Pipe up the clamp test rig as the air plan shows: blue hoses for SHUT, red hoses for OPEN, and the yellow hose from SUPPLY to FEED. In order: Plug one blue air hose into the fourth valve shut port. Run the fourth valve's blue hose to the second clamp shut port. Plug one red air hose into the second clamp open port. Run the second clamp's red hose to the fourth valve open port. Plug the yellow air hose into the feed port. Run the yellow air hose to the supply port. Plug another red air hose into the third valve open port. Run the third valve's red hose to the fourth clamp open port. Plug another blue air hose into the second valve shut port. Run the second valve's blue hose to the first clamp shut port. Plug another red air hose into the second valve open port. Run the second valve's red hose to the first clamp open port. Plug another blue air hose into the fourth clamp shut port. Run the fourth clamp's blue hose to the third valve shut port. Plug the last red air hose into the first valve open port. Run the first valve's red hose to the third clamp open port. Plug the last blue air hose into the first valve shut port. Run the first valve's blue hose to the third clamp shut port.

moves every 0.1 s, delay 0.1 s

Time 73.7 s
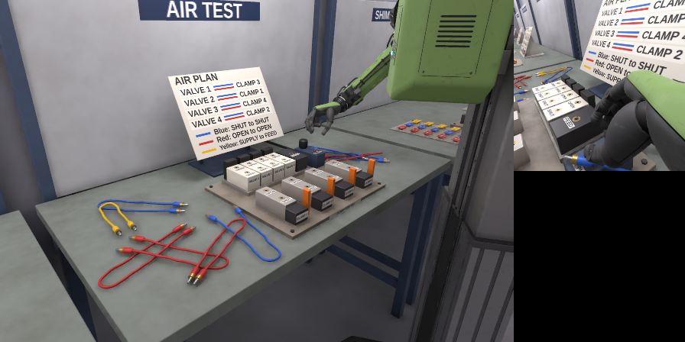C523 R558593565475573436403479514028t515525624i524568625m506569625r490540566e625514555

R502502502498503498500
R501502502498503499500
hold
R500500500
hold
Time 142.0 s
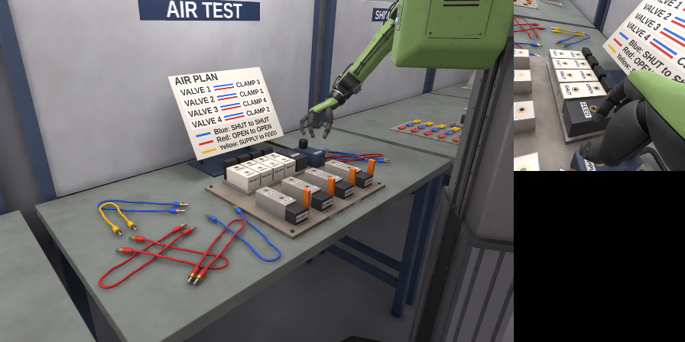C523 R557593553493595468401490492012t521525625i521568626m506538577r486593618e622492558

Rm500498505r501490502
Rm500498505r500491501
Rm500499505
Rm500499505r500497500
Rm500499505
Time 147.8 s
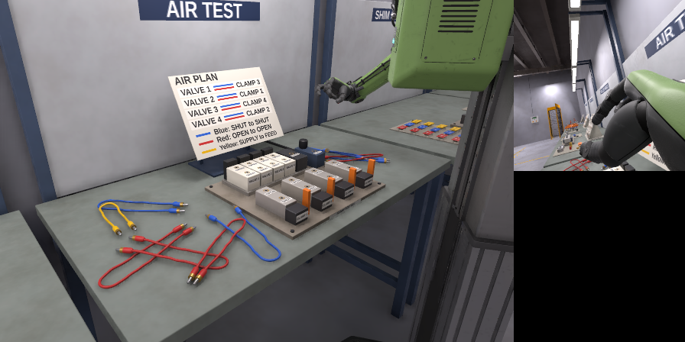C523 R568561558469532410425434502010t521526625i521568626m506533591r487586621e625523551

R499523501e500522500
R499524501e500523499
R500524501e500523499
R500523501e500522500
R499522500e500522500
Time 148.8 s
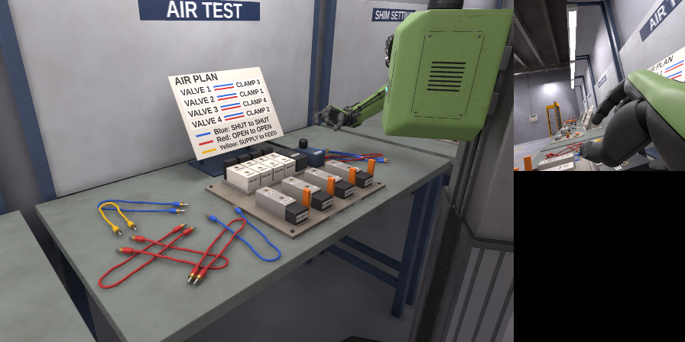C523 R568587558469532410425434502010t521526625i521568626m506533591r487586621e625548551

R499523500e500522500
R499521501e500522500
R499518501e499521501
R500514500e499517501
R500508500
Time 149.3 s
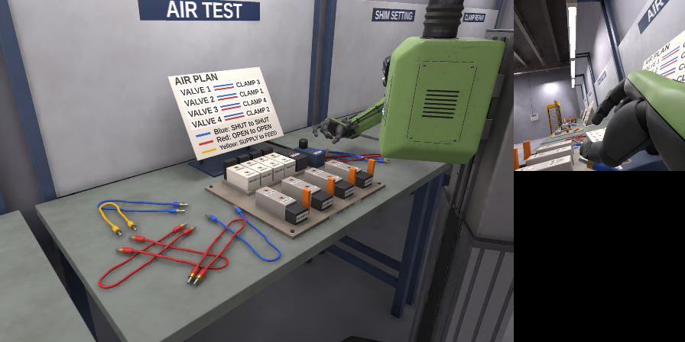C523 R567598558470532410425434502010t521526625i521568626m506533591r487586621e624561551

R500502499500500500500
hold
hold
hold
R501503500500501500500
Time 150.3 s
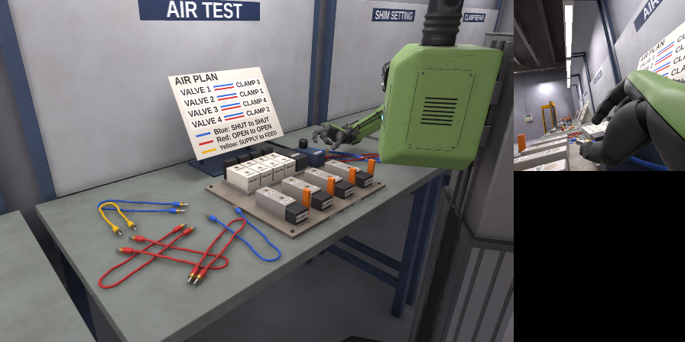C523 R567604557466532412425434505010t521526625i521568626m506533591r487586621e625564550

R497509498501504499500
R496507497501503499500
R496505497
R496504497500501500500
R497502497500501500500
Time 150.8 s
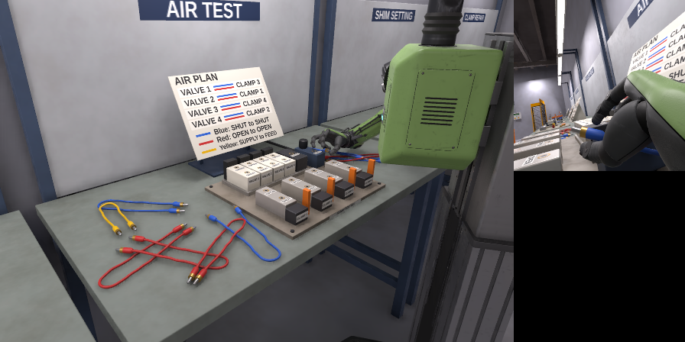C523 R565608556461534414425435508010t521526625i521568626m506533591r487586621e627566548

R497502498
R498501499
hold
hold
Rt500513500i500492500
hold
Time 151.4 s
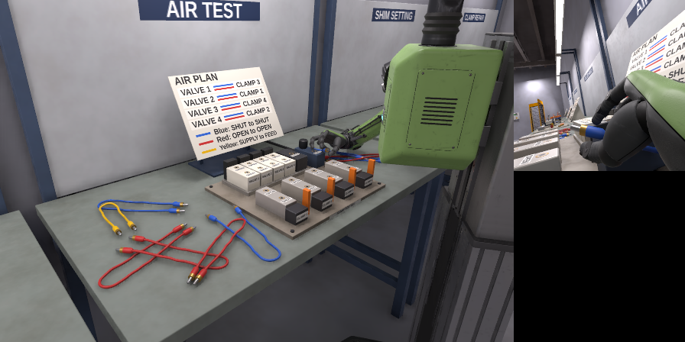C523 R564609556461534415425435509010t521526625i521567626m506533591r487586621e627567548

Ri500492500
Ri500492500
Rt499507499
Rt498510498i501492499
Rt497513497i500488497
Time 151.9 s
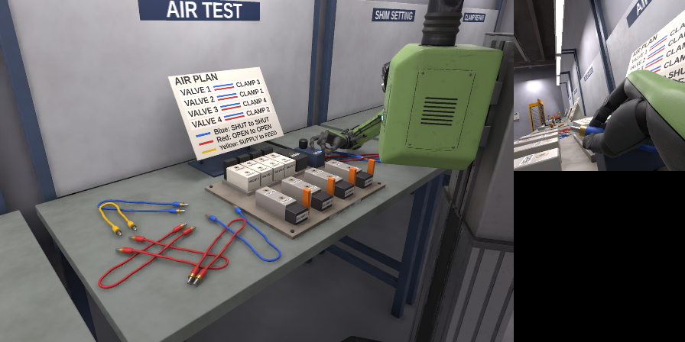C523 R564609556461534415425435509000t520535626i521560627m506533591r487586621e627567548

Rt496516495
Rt496517493
Rt496516493
hold
hold
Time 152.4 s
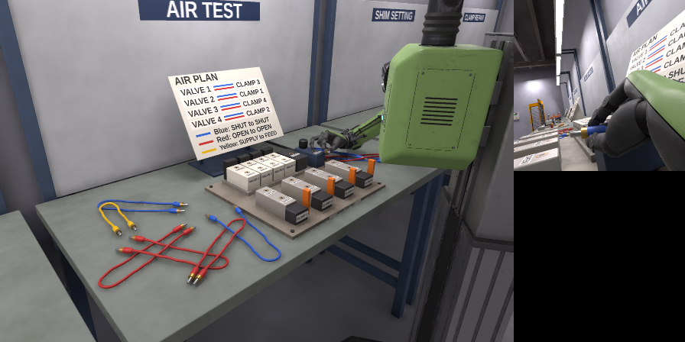C523 R564609556461534415425435509000t516538624i523560628m505534591r487586621e627567548

hold
hold
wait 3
R500495500e500495500
R500487500e500487500
R500480499e500480500
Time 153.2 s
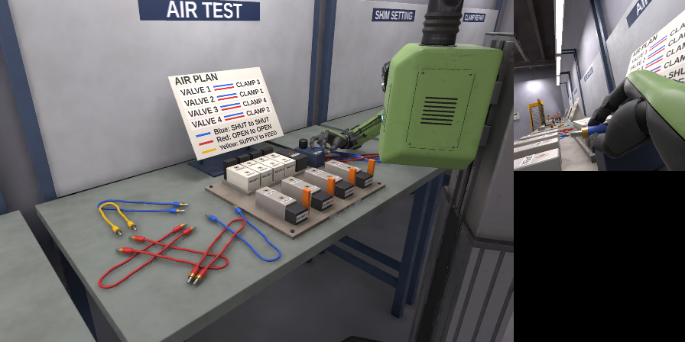C523 R564608556461534414425435509000t515539624i523560628m505534591r487586621e627566548

R500479499e500479500
R500485499e500485500
hold
hold
hold
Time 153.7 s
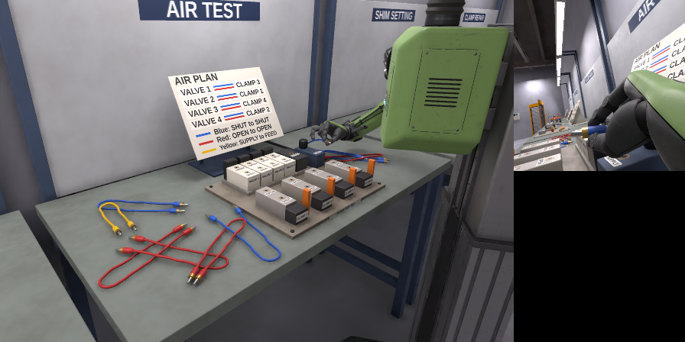C523 R564600556461534415425435509000t515539624i523560628m505534591r487586621e627558548

hold
hold
hold
hold
hold
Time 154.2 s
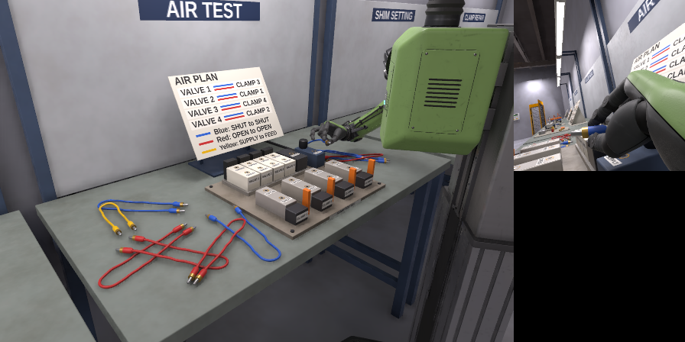C523 R564600556461534414425435509000t515539624i523561628m505534591r487586621e627558548

hold
hold
hold
hold
hold
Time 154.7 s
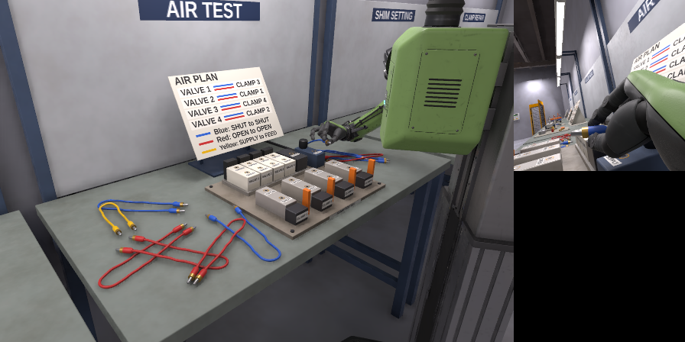C523 R564600556461534414425435509000t515539624i523561628m505534591r487586621e627558548

hold
hold
hold
hold
hold
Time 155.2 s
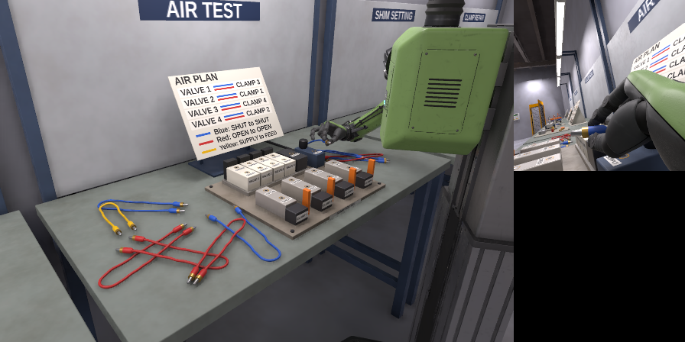C523 R564600556461534414425435509000t515539624i523561628m505534591r487586621e627558548

hold
hold
hold
hold
hold
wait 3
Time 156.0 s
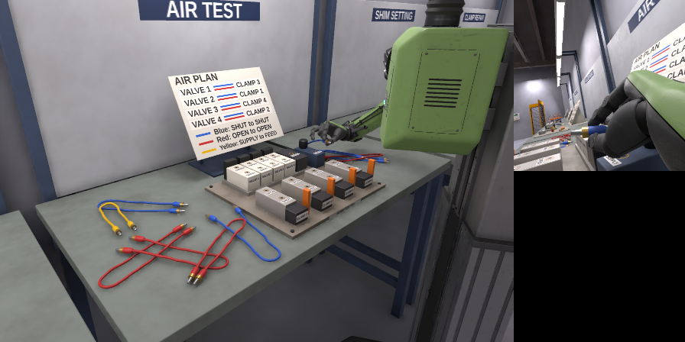C523 R564600556461534414425435509000t515539624i523561628m505534591r487586621e627558548

hold
hold
hold
hold
hold
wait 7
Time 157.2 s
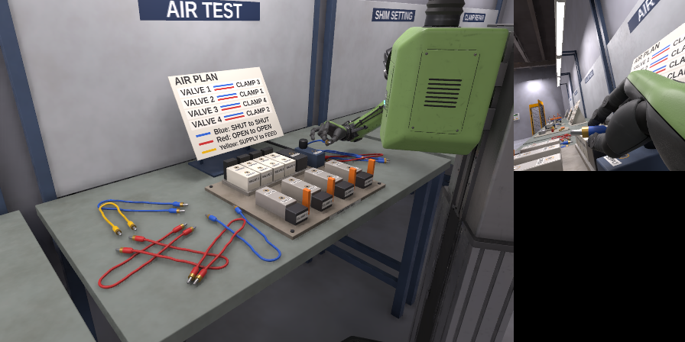C523 R564600556461534414425435509000t515539624i523561628m505534591r487586621e627558548

hold
hold
hold
hold
hold
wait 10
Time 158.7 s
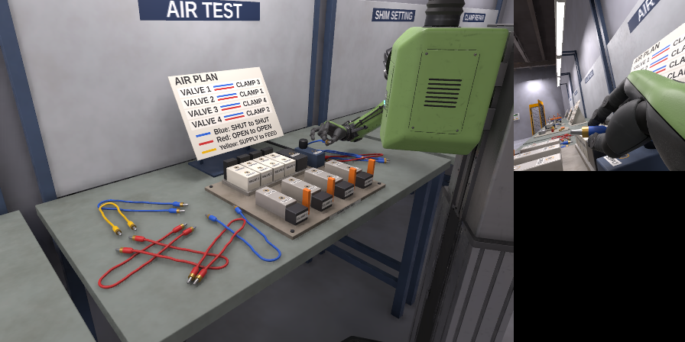C523 R564600556461534414425435509000t515539624i523561628m505534591r487586621e627558548

hold
hold
hold
hold
hold
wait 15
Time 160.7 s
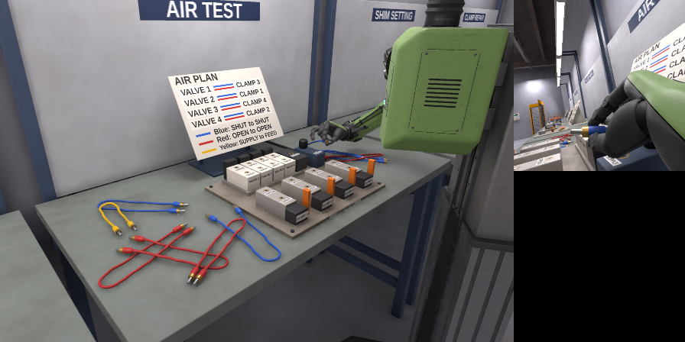C523 R564600556461534414425435509000t515539624i523561628m505534591r487586621e627558548

hold
hold
hold
hold
hold
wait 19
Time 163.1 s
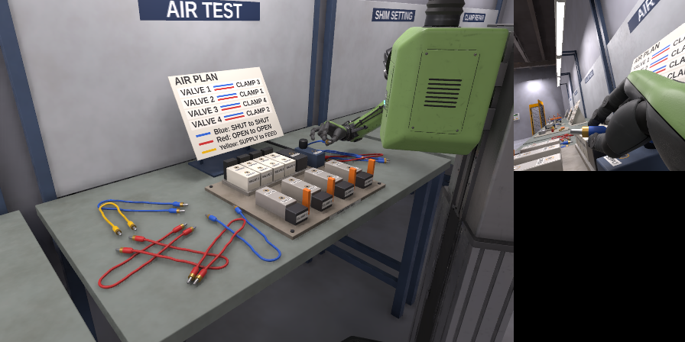C523 R564600556461534414425435509000t515539624i523561628m505534591r487586621e627558548

hold
hold
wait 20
Rt496502500r500490500
Rr498490502
Rt497503500r498484498
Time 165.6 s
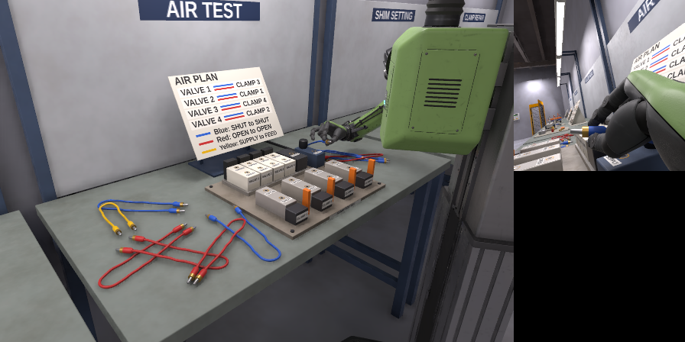C523 R564600556461534414425435509000t515538624i523560628m505534591r487584622e627558548

Rt498509499r500484496
Rt499515496r501484496
Rt500520494r502485494
Rt500521493r502486493
Rt499519493r502486493
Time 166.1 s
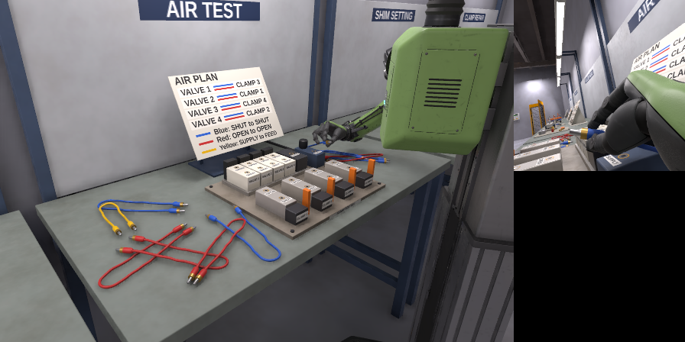C523 R564600556461534414425435509000t515535626i523558627m505534592r487559618e627558548

Rr502487492
hold
hold
hold
hold
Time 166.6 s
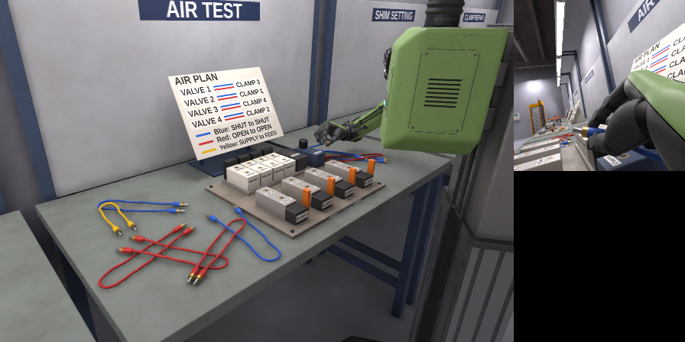C523 R564600556461534414425435509000t515536625i523559628m505534591r489547610e627558548

hold
hold
hold
hold
hold
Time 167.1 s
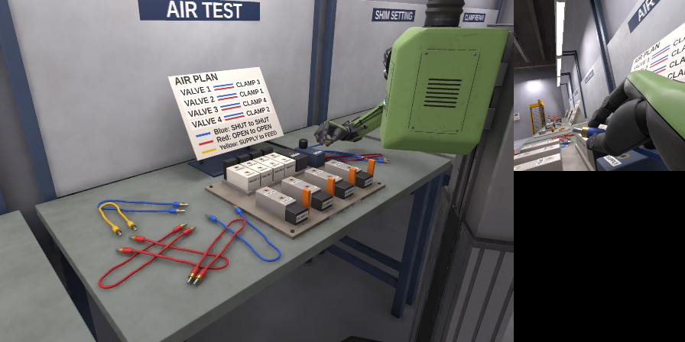C523 R564600556461534414425435509000t515536625i523559628m505534591r489546610e627558548

hold
hold
hold
Rt497505498r501489491
Rt498507497
Rt498511496
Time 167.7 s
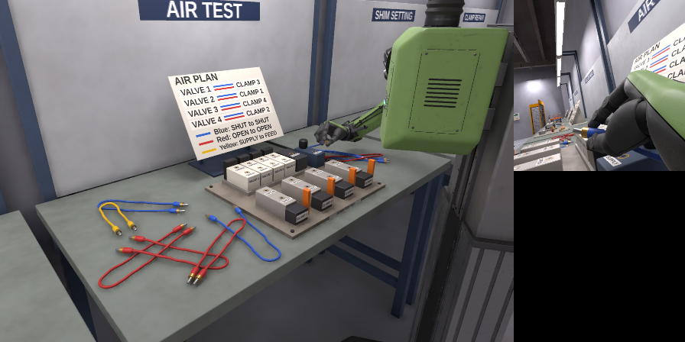C523 R564600556461534414425435509000t515534626i523558627m505533591r489543608e627558548

Rt499517493
Rt500522491
Rt501526490
Rt502528489
hold
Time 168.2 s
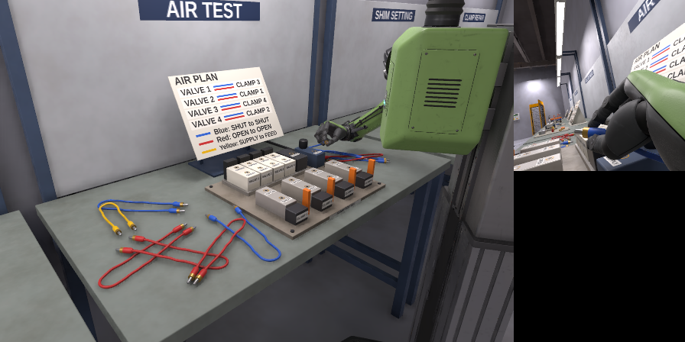C523 R564600556461534414425435509000t516537624i523559628m505533590r490540606e627558548

hold
hold
hold
R500496499e500495500
R500488499e500488500
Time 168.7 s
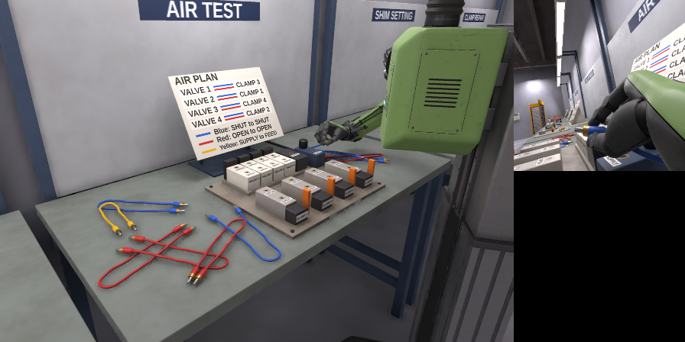C523 R564600556461534414425435509000t516538624i523561628m505534591r490540606e627558548

R500481499e500481500
R501475499e499478501
R501472499e499476501
R500473499e499476501
R500476499e500478500
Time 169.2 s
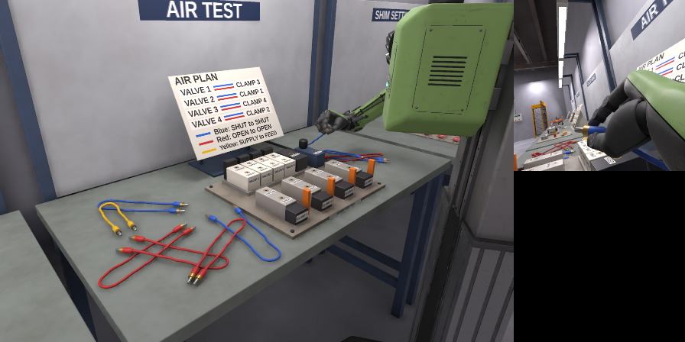C523 R564588556462534414425435508000t516538624i523561628m505534591r490540606e627548548

R501477498e500478500
R501477498e500478500
R501479499e501479499
R500485499e501483498
hold
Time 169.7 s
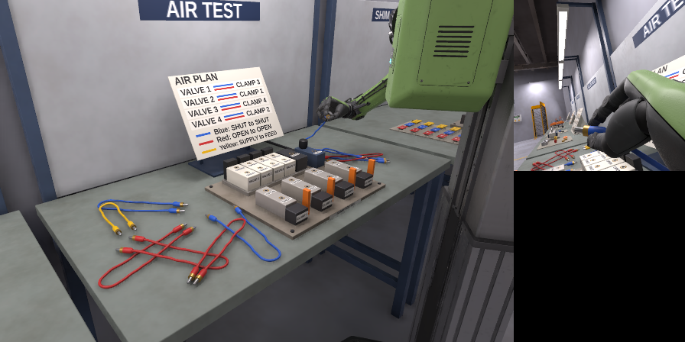C523 R564576556461534414425435508000t516538624i523561628m505534591r490540606e627535548

hold
hold
hold
hold
R499499499502500500500
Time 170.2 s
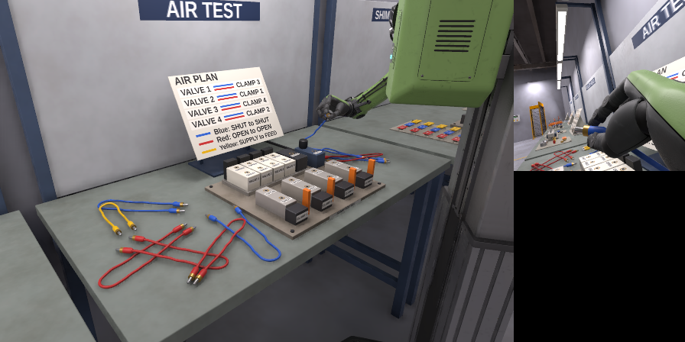C523 R564576556461534414425435509000t516538624i523561628m505534591r490540606e627533548

R498498498503499500500
R497498497504499500500
R496498497505499500500
R494498496507498501500
R493498496508497501500
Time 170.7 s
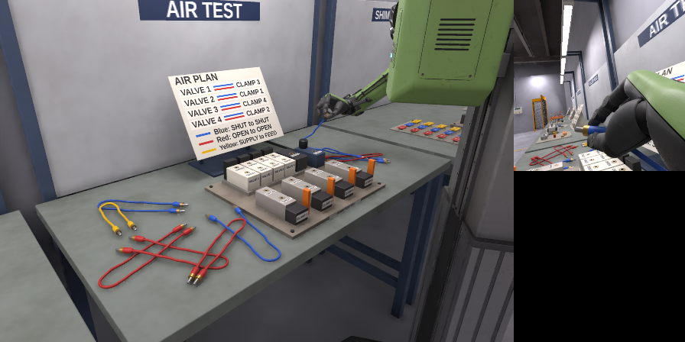C523 R563575555462540416425434503000t516538624i523561628m505534591r490540606e627530549

R493498495509496501500
R492498494509495501500
R492497494509495502500
R492497494510495502500
R492498493510495502500
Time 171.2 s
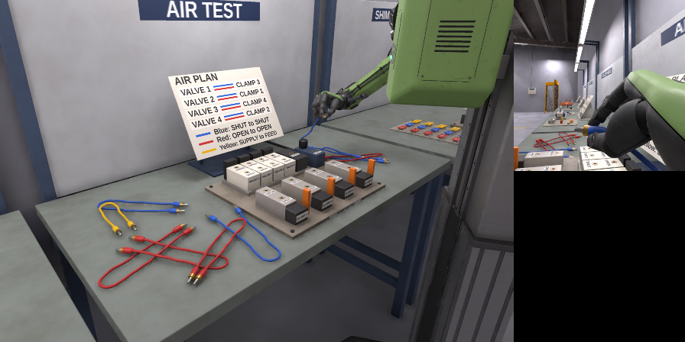C523 R559574552468552421428433485000t516538624i523561628m505534591r490540606e626524553

R492498493510495502500
R492498494509495502500
R491497494509495502500
R491498493509495502500
R492498493509494502500
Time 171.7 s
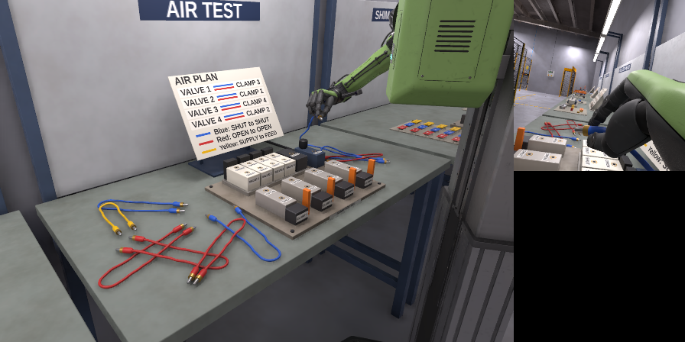C523 R555574549473564428433434466000t516538624i523561628m505534591r490540606e622515557

R492498494509494502500
R492498494509494502500
R491499494509494503500
R491499494509495503500
R492499494508494503500
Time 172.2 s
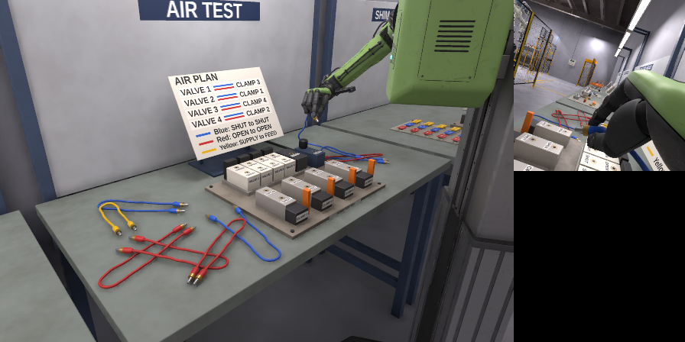C523 R550574546477574437441438449000t516539624i523561628m505534591r490540606e616507560

R492500493508494503500
R490501494509494504500
R490500494509494504500
R491501494509495504500
R491502494508495505500
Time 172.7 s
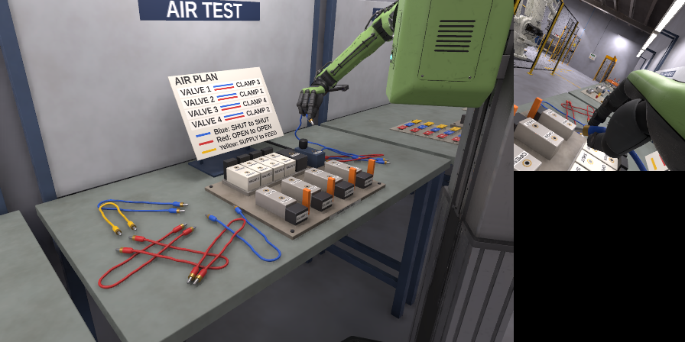C523 R545574543478582447451444433000t516539624i523561628m505534591r490540606e610500562

R491502494508495505500
R490504494508496505500
R490505495509497506500
R490505495509498507500
R490505494509498507500
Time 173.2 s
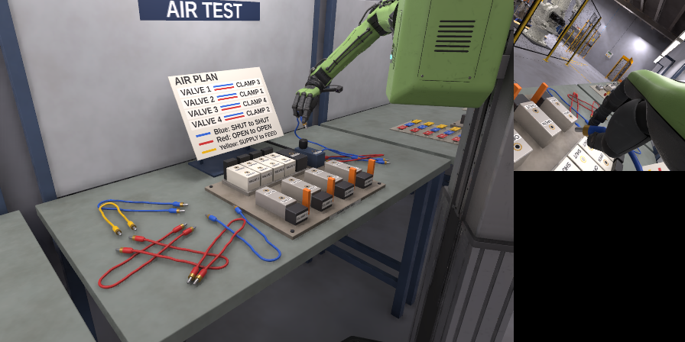C523 R540576540473587459463451421000t516539624i523562628m505534591r490540606e605496562

R490506494508499507500
R490507494508500507500
R490508494508501507500
R490509495508502507500
R491509495508502507500
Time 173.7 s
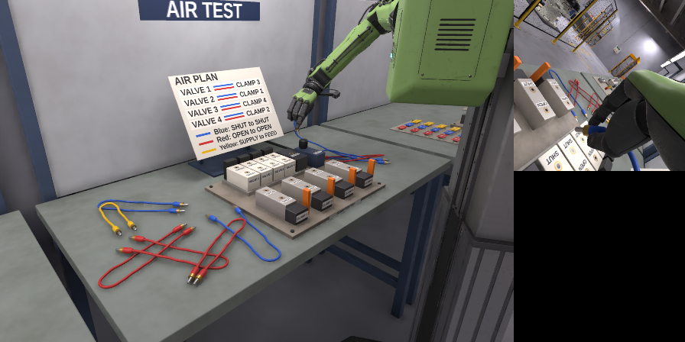C523 R534580537461588472469459414000t516539624i523562628m505534591r490540606e605495562

R492509494507503507500
R492509494507504507500
R492509495507505507500
R492508495507505506500
R493508495507506506500
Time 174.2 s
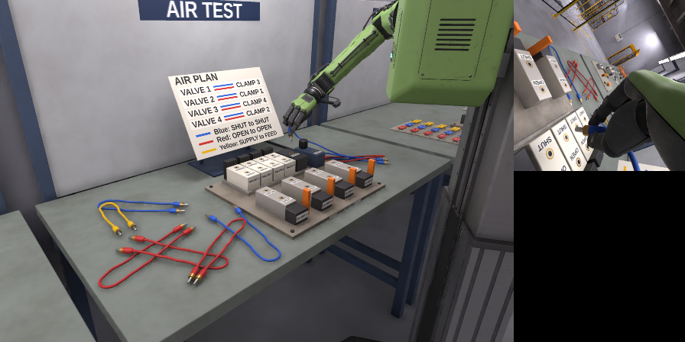C523 R529585535449585488467468411000t516539624i523562628m505534591r490540606e609499562

R494507495506507506500
R495507495506507505500
R495506495506507504500
R495506496506508504500
R496505497506509504500
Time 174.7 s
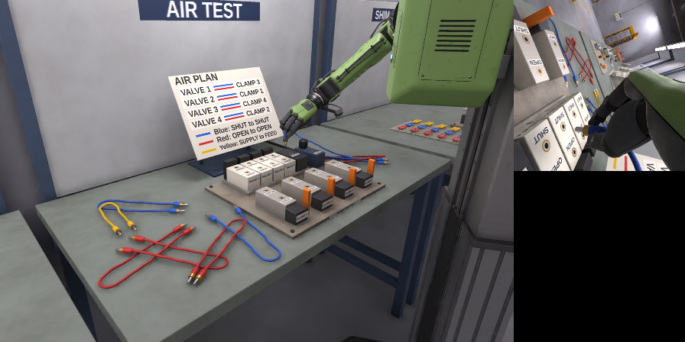C523 R526588533440580505459475412000t516539624i523562628m505534591r490540606e616506560

R497505498505509504500
R497504498505509503500
R497504498505509503500
R497504499505509502500
R498503499504509502500
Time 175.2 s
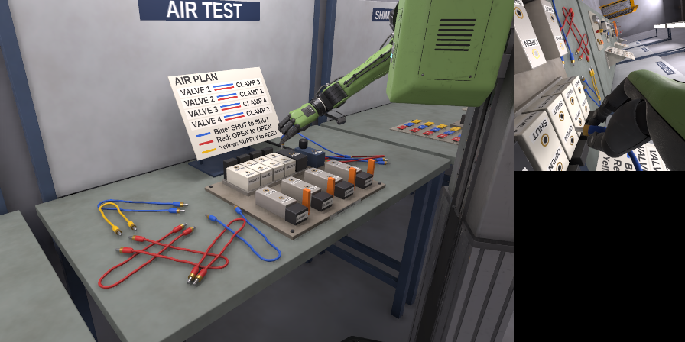C523 R524590532438575523446480419000t516539624i523562628m505534591r490540606e624516556

R498502500504510502500
R499502501504510501500
R499502501504510500500
R499501501503510500500
R499501502503511500500
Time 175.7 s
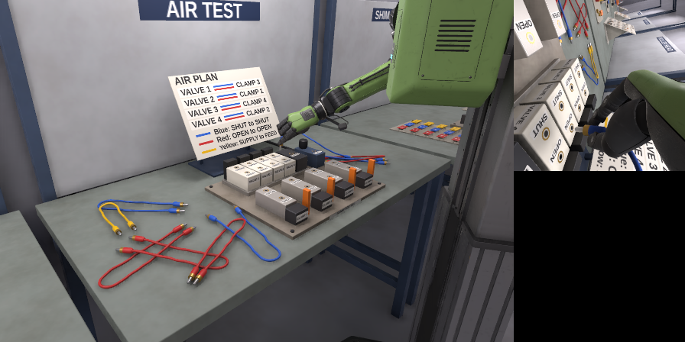C523 R523591533443571540432485429000t516539624i523562628m505534591r490540606e630527550

R499501502503511500500
R500500501503510500500
R500500502503510499500
R500501502502510499500
R500502501501511498500
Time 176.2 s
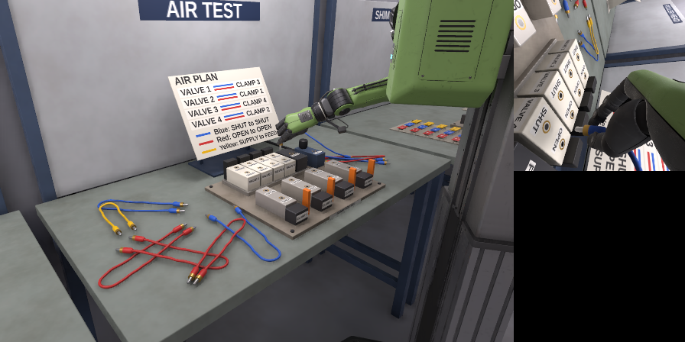C523 R524591534453570554418489443000t516539624i523562628m505534591r490540606e634540541

R500501500501511498500
R500501500501510497500
R501502500500509497500
R500502499499509497500
R500502498499509497500
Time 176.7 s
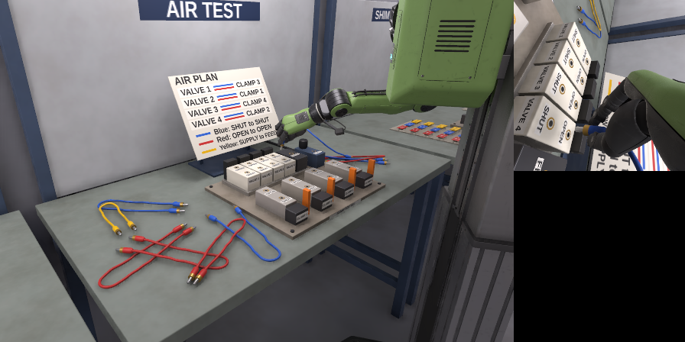C523 R524592535468571562409494459000t516539624i523562628m505534591r490540606e633553530

R500502498499507496500
R500501497499506497500
R500501497499505497500
R500501498499505497500
R500501498499504497500
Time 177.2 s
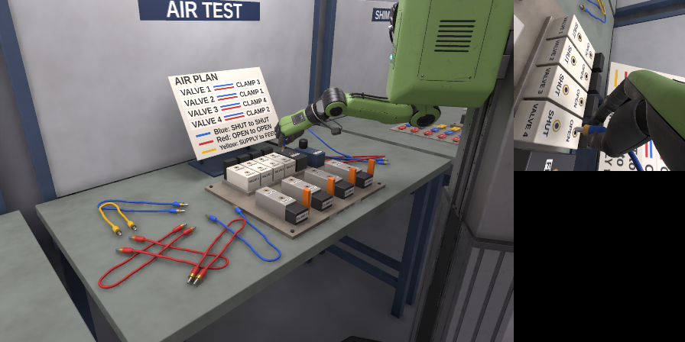C523 R525593533480574564404499471000t516539624i523562628m505534591r490540606e630562521

R500500497499503498500
R500500497499502499500
R500500498499502499500
hold
hold
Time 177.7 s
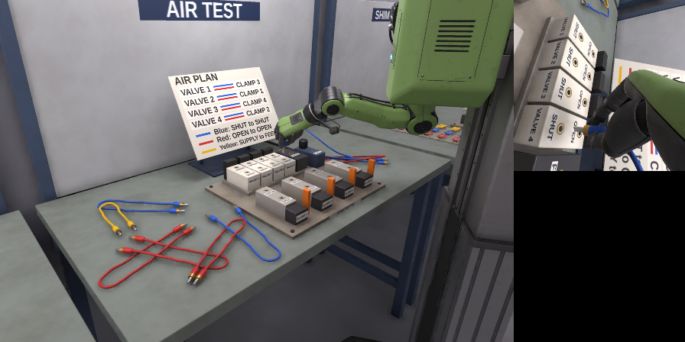C523 R525594532486576563403502476000t516539624i523562628m505534591r490540606e626567516

hold
hold
hold
hold
hold
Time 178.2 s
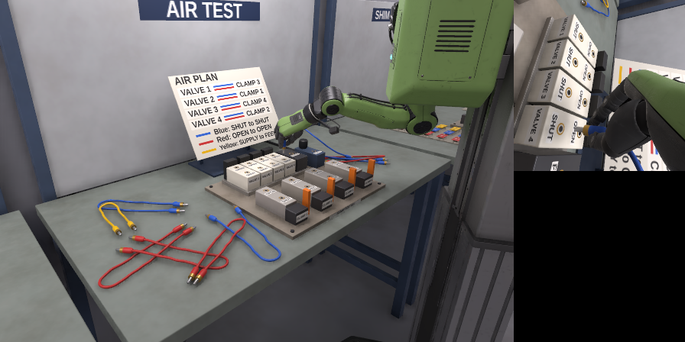C523 R525594532486576563403502476000t516539624i523562628m505534591r490540606e626567516

R501501500501499500500
R502503500501498500500
R502504501501498500500
R501504501501498500500
R501504500501498500500
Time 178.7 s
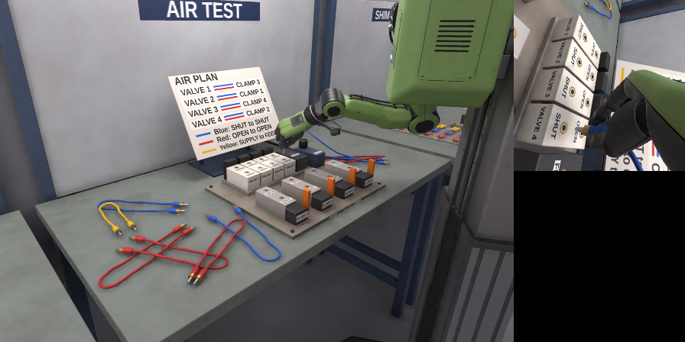C523 R526595532484575564404503473000t516539624i523562628m505534591r490540606e627566516

R501505500501498500500
R501506501501498500500
R501505501
R501505500
R500504500500500500500
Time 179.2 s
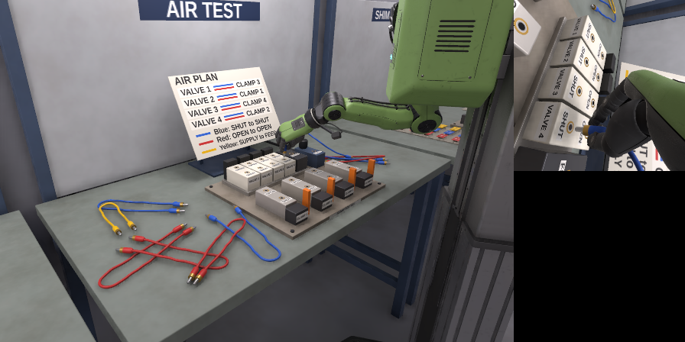C523 R526598532483575564405504470000t516539624i523562628m505534591r490540606e629566515

R499503500
hold
hold
hold
hold
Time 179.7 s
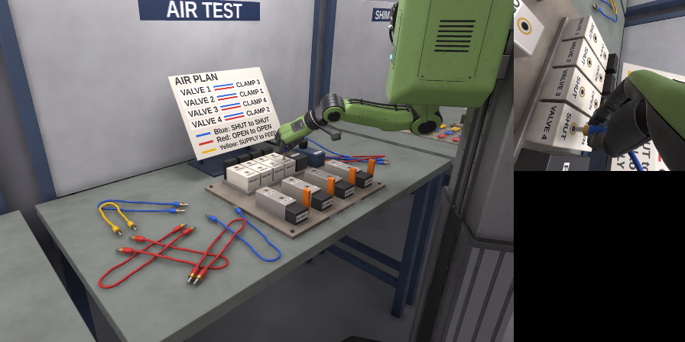C523 R526599532483575564405504470000t516539624i523562628m505534591r490540606e629566514

R501500500500499500500
R501501500
R500502501501499500500
R500503501
R500503501
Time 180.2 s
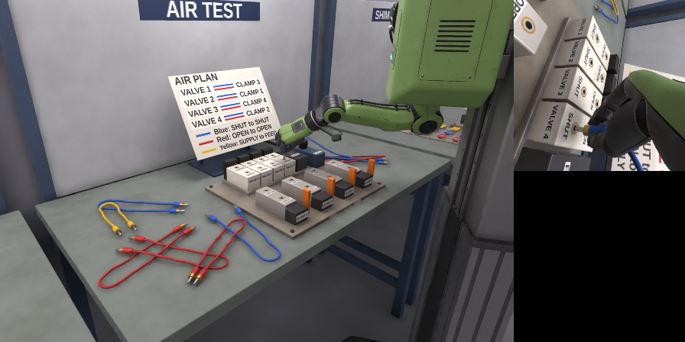C523 R526599532482574565405504469000t516539624i523562628m505534591r490540606e629566514

R500503500
R500504500500499501500
R501504500
R501503501
R499502500500500500500
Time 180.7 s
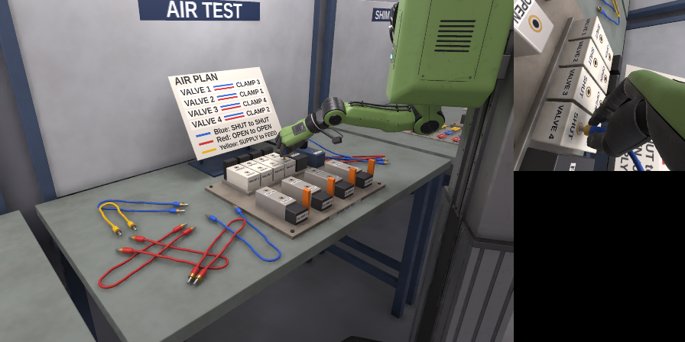C523 R526601532481574564405503467000t517539624i523562628m505534591r490539605e630566514

R499502500
hold
Rt493499500
Rt489489503
Rt485483504
